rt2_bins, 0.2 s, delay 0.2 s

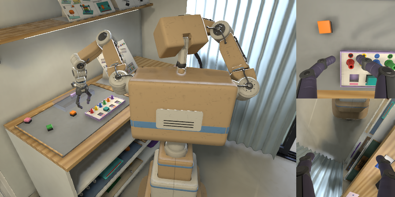R 406 -51 1081, 0 0 -100, 0 100 0, 126, tips 0 -74 146, 0 74 147. L 227 598 865, 2 6 -100, 93 -36 0, 43, tips 0 30 146, 0 -29 147. Base. Camera -800 24 1600, 83 13 -54, 14 -99 -2

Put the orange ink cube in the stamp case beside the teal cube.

0 128 128 128 128 128 128 0 128 128 128 128 128 128 122 148 129 123 129 132 161 128 128 128 128 128 128 128 128 128
